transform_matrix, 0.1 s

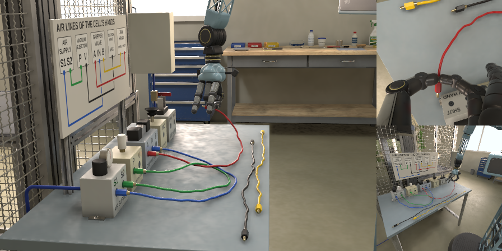R 531 -404 106, 2 12 -99, 56 82 11, 0, tips 0 -13 158, 30 111 167, 0 9 160, -30 112 167. Base. Camera 874 1393 493, -13 -96 -24, -99 14 -2
matrix: -0.829 0.558 0.015 0.531 0.556 0.822 0.123 -0.404 0.056 0.110 -0.992 0.106; gripper: 0.000; thumb: 0.000 -0.013 0.158; index: 0.030 0.111 0.167; middle: 0.000 0.009 0.160; ring: -0.030 0.112 0.167
base: 0.000 0.000 0.000

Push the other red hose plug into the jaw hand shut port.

matrix: -0.945 0.327 -0.017 0.563 0.321 0.936 0.142 -0.404 0.062 0.129 -0.990 0.090; thumb: 0.000 -0.003 0.152; index: 0.030 0.109 0.169; middle: 0.000 -0.007 0.150; ring: -0.030 0.115 0.164
